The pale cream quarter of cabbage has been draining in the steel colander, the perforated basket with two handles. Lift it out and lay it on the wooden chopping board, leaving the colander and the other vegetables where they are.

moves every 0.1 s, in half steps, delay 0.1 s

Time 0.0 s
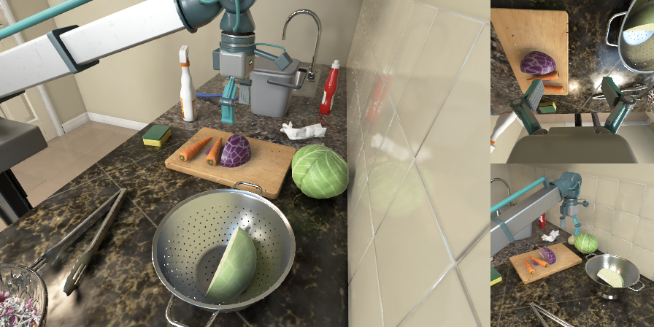C536 R494560380500600500470500405096e471512382

hold
R501502492500494500500
R500506478500484500497
R503510455500470500500
R503516433500454500500
R506520414500442500500
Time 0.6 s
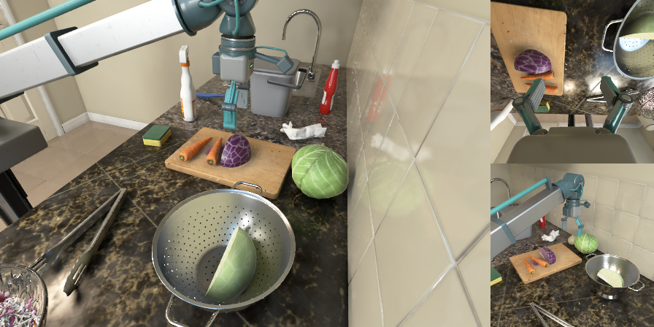C536 R494562374500600500485500401093e471513377

R506524402500434500496
R506524400500432500500
R506526398500430500497
R506526398500430500500
R505528396500428500500
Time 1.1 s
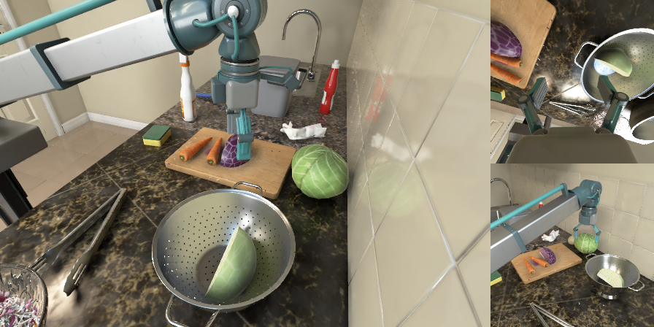C536 R496567352500600500534501406086e473517358

R506528398500428500500
R506532400498428500496
R506538402498430498500
R505544404500430498500
R504546410500432500500
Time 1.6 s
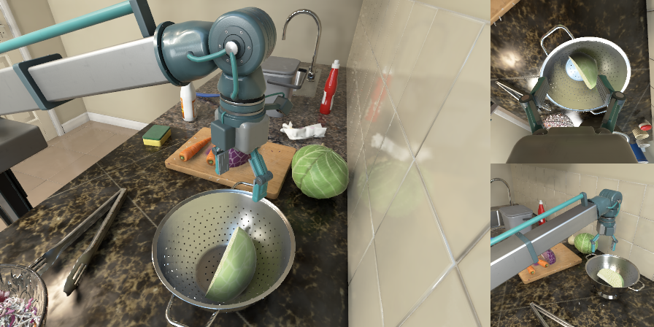C536 R497574331500600500577500436082e474524338

R503550418500436500497
R504548437498446500507
R503542455498458500500
R502526473500474500500
hold
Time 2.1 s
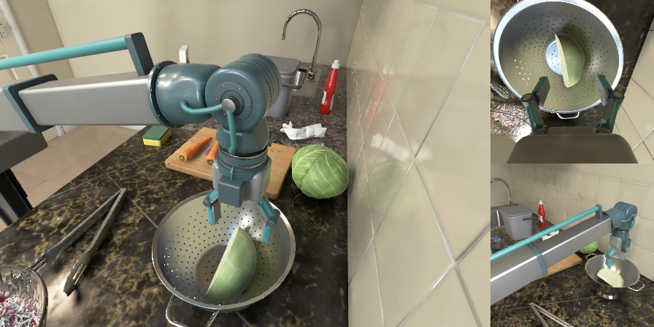C536 R498584318500600500595500468079e475532327

R501506496500496500500
hold
R500500500
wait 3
R500502500
R498514500
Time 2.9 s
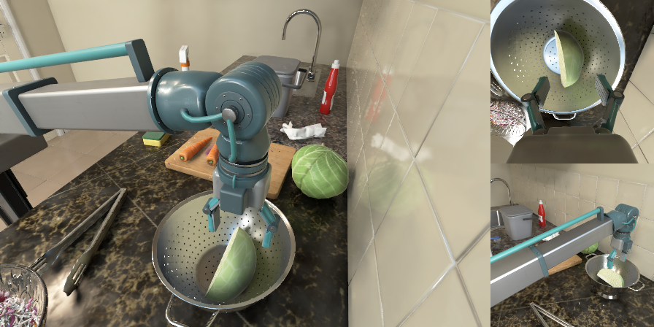C536 R498584317500600500595500470079e475533326

R498532500
R496552501
R496566501
R496568501
R496564501
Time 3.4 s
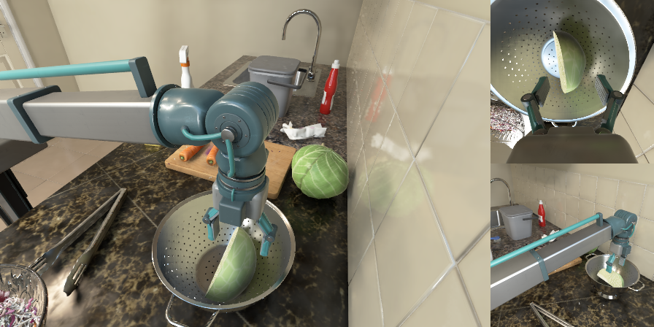C536 R497593318500600500595500470079e474542326

R498550500
R498538500
R500524500
R500514500
R500506500
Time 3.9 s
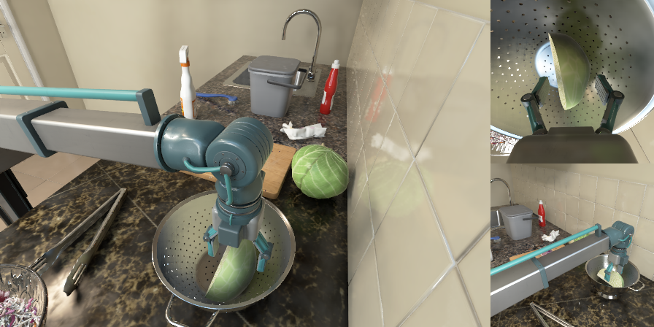C536 R497602318500600500595500470079e474549327

hold
R500502500500500500465
hold
hold
hold
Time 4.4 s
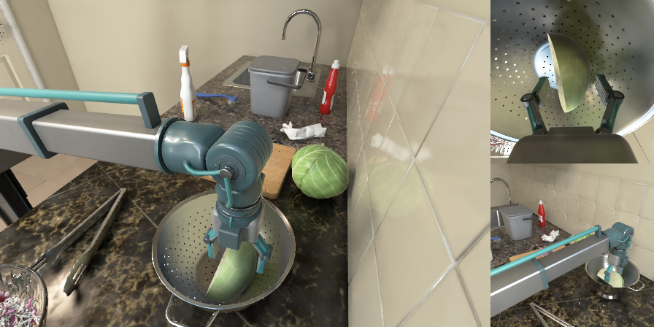C536 R497603318500600500595500470074e474550327

hold
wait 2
R500500500
hold
hold
R500480500500500498500
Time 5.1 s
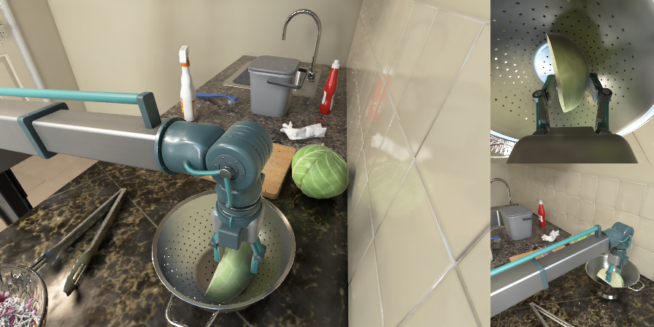C536 R497603318500600500595500470057e474549327

R500454500499500496500
R500416502497500492500
R501388506496502490500
R505374519496502488500
R511374541496502488500
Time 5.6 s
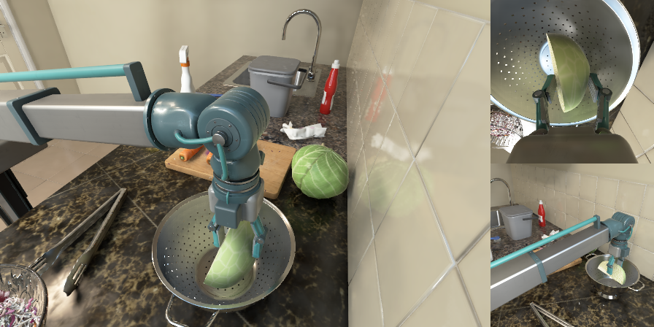C536 R497589318504600499595496470057e472540327

R518394572496502488500
R524422599496502488500
R530456621496504488500
R531480631496504488500
R532494637496502488500
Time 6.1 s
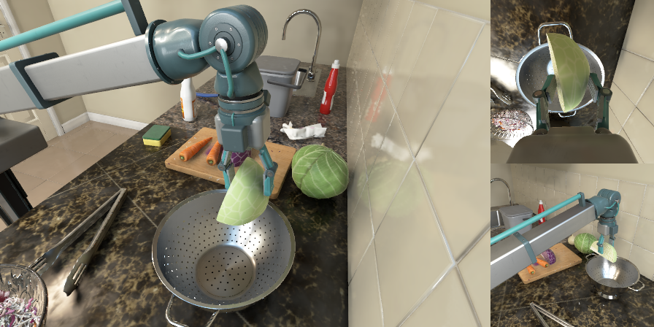C536 R502571336513599495594487468057e471522343

R532500637496502486500
R532502637496502486500
R532504637496502488500
R534504636496502488500
R534506636496502488500
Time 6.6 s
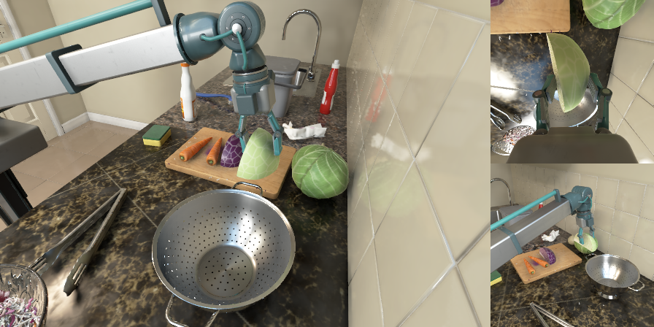C536 R509572368522597491591477467057e473523376

R532512637498502488500
R532522635498502488500
R531540627496502488500
R527560619496502490500
R523584602497502492500
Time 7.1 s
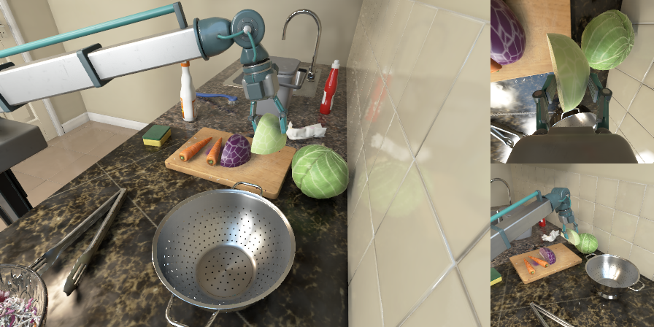C536 R516578396530595488589468466057e475530403

R519598582499500494500
R513600555499500494500
R507590531
R500574514
R499554504
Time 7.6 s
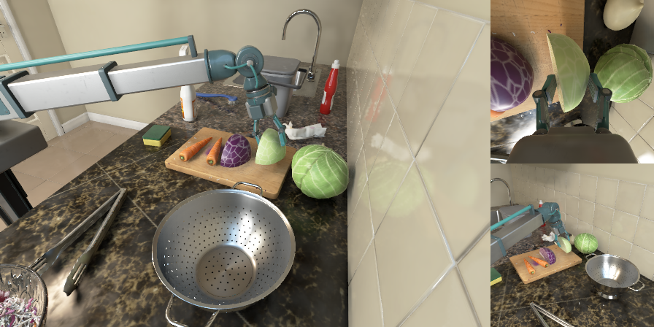C536 R519598408533594487587465466057e475549414

R498534502
R500514500
hold
hold
R500506500
R500516500
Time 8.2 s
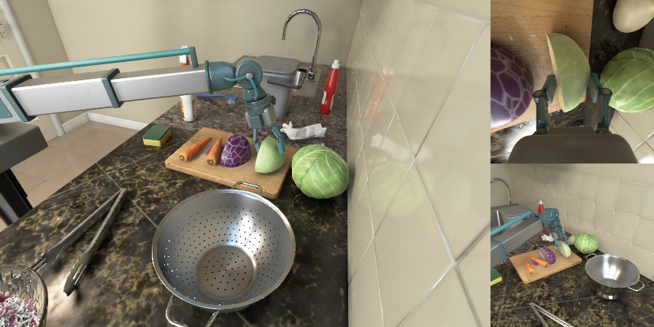C536 R519603408533594487587465466057e475553414

R500522500
R498522500
R498514500
hold
hold
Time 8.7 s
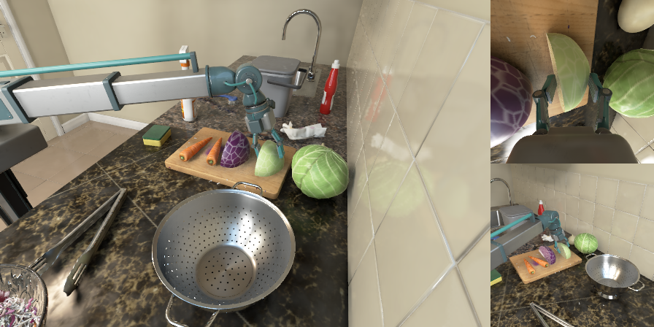C536 R519606408533594487587465466057e475556414

hold
hold
hold
R502506500500500500517
hold
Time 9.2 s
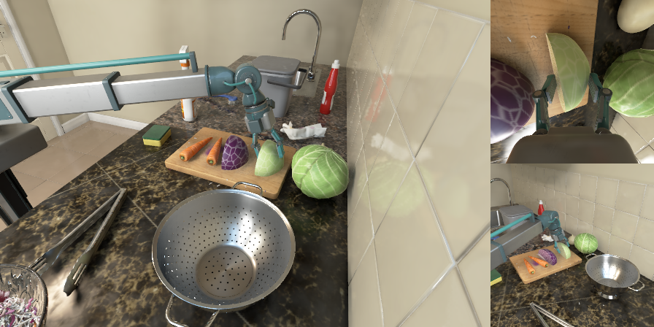C536 R519606408533593487587464466057e475556414

hold
hold
hold
R498484500
R496466501500500500518
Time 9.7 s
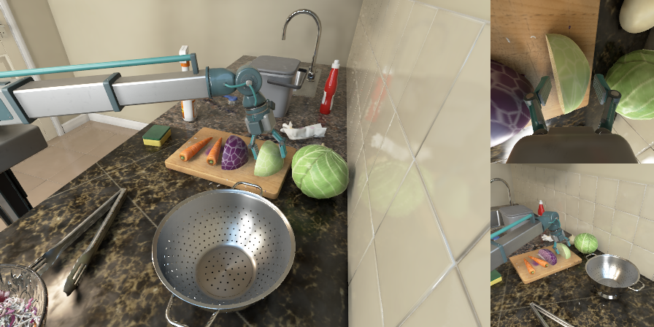C536 R519607408533594487587465466074e475556414

R490434504
R486408504500500500517
R485390507
R485382507
R489398506
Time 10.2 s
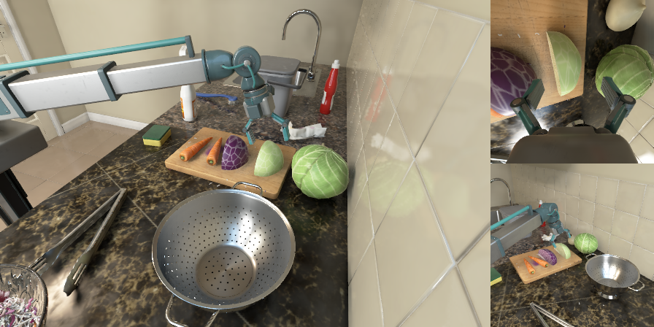C536 R517590409533594487587465466096e473539415

R490422504
R494452503
hold
hold
hold
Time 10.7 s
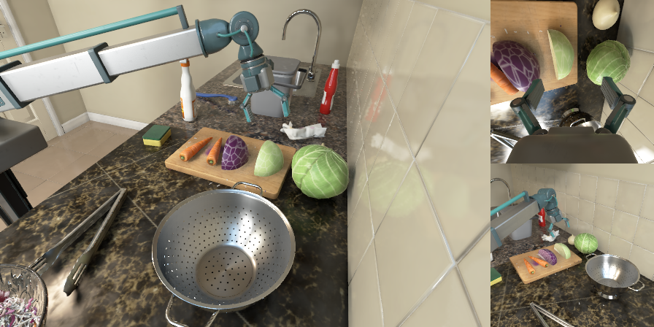C536 R515577410533594487587465466096e472530415

hold
hold
hold
hold
hold
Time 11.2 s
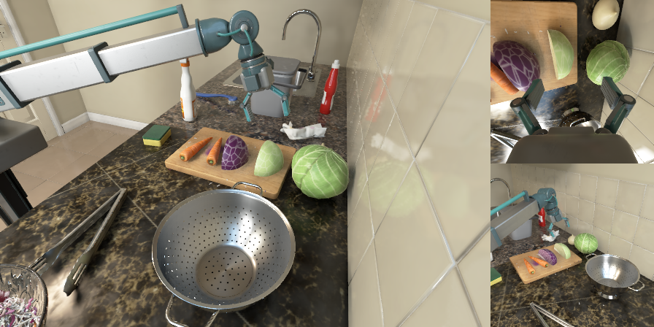C536 R515577410533594487587465466096e472530415

hold
hold
hold
hold
hold
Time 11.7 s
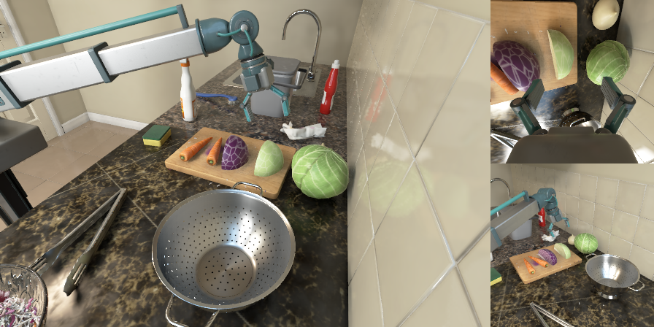C536 R515577410533594487587465466096e472530415

done
